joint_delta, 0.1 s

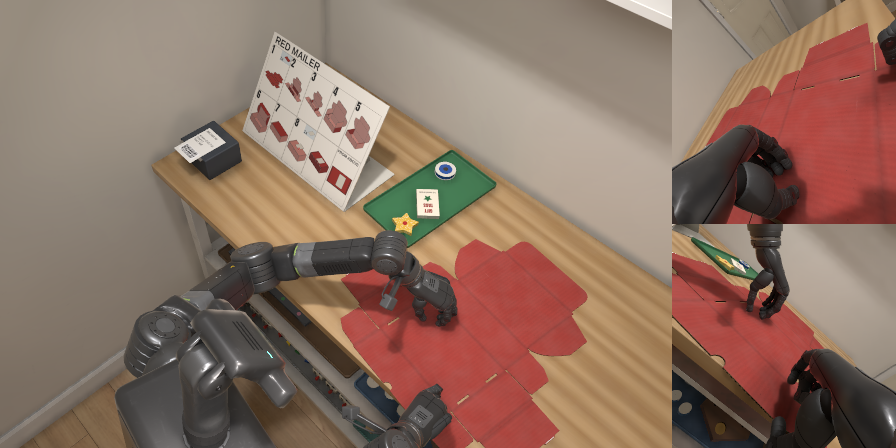R joints 60 44 -69 140 15 -85 68, 437 -91 815, 29 7 -95, 92 24 30, 27, tips 16 17 107, 16 76 107, 6 44 74, -10 40 66, -21 39 60. L joints 70 27 -50 88 63 -72 -4, 596 69 819, 2 -2 -100, -64 77 -3, 21, tips 15 -29 125, 21 -64 125, 4 -65 125, -12 -65 122, -28 -67 110. Torso joints 180. Base. Camera 15 -392 2045, 36 51 -78, 81 -58 -1

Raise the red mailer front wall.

R486505491500467514505499t500500500i500500500m500500500l501500500 L494501499500497506498499t500500500i500501501m500500500r500500500l500500500 B500500500
